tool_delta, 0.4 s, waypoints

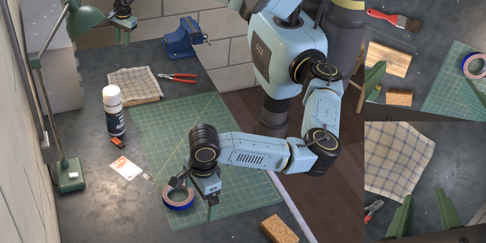R -233 1047 1600, -7 100 3, -86 -7 50, 32. L 60 954 718, 0 100 -1, -45 0 89, 110. Camera 1223, 1 69 73, 100 -1 0

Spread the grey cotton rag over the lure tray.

R467494476508499500500 L500500500
